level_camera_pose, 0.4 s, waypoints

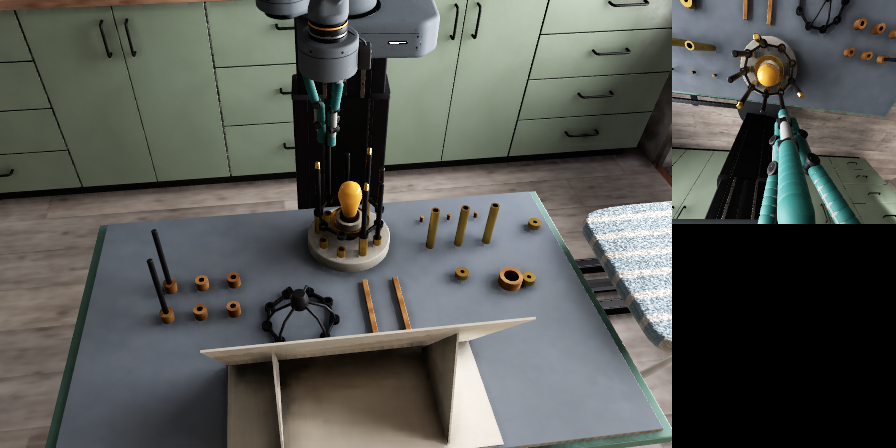R -10 619 888, 0 100 0, -52 0 -86, 9. Base. Camera 863, 0 69 72, 100 -1 0
R498655472500600500448500414009 B500500500

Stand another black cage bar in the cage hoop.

R497658472500600499448499414006
